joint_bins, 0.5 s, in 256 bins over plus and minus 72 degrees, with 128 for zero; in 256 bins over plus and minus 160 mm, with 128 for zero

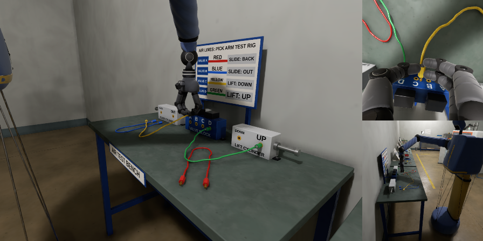R joints 97 42 -117 94 -68 4 45, 805 -311 119, 0 0 -100, -12 99 0, 4, tips 0 -16 160, 15 10 161, -15 12 161. Torso joints 854. Base. Camera 201 -1026 336, 60 76 -25, 79 -62 0

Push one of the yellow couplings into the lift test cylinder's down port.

129 142 125 123 128 129 113 0 128 128 128 128 128 128 128 128 128 123 128 128 128
